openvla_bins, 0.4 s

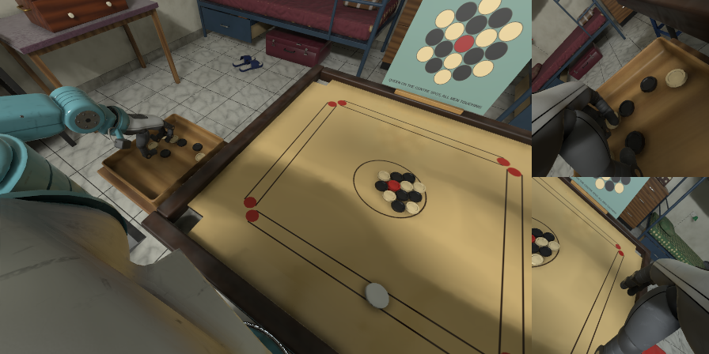R 399 120 252, 0 59 81, 67 -60 44, 96, tips 15 -12 123, 21 106 124, 4 106 125. L -298 -83 624, 0 59 81, -46 72 -52, 22, tips 16 -21 107, 17 -73 108, 7 -43 74. Camera 1145, 0 -59 -81

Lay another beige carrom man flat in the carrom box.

128 128 128 128 128 128 255 128 128 128 128 128 128 128 128 128 156 102 89 128 129 129 59 128 128 128 128 128 128 128 128 128
